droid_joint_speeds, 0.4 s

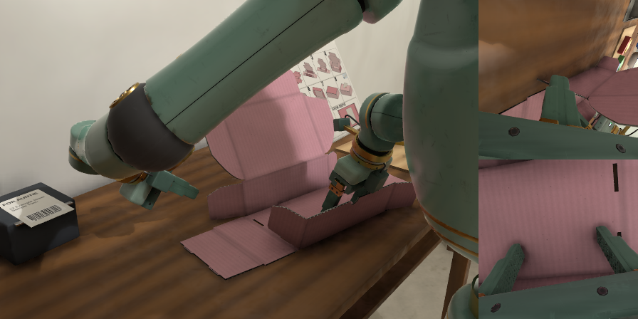R joints 8 -3 -52 97 20 -103 70, 331 43 17, 34 9 -94, 24 -97 0, 89. L joints 28 47 -37 66 136 -81 15, 452 300 58, 12 -79 -60, 10 -60 80, 0. Torso joints 390. Base. Camera -317 619 463, 81 -44 -38, -48 -88 0

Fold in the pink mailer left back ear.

[0.00, 0.00, 0.00, 0.00, 0.00, 0.00, 0.00, 0.19, 0.01, -0.25, -0.06, -0.13, -0.24, 0.20, -0.08, 1.00, 0.000, 0.000, 0.000, 0.000]
